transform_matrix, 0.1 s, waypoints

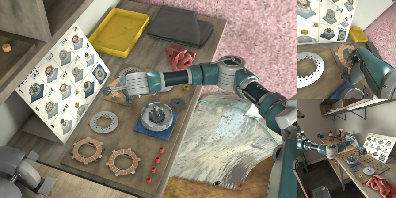R 653 -348 87, 5 -8 -100, 61 -79 9, 11, tips 18 30 106, 17 67 107, 6 44 66, -10 42 58, -22 41 53. Base. Camera 246 503 1084, 24 -64 -73, -94 -35 0
matrix: 0.795 0.605 0.045 0.653 0.607 -0.790 -0.083 -0.348 -0.014 0.094 -0.996 0.087; gripper: 0.011; thumb: 0.018 0.030 0.106; index: 0.017 0.067 0.107; middle: 0.006 0.044 0.066; ring: -0.010 0.042 0.058; little: -0.022 0.041 0.053
base: 0.000 0.000 0.000

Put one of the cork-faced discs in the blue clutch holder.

matrix: 0.921 0.376 0.101 0.593 0.389 -0.881 -0.268 -0.316 -0.012 0.286 -0.958 0.101; gripper: 0.000; thumb: 0.018 0.034 0.104; index: 0.018 0.062 0.106; middle: 0.006 0.044 0.064; ring: -0.011 0.043 0.057; little: -0.020 0.040 0.053
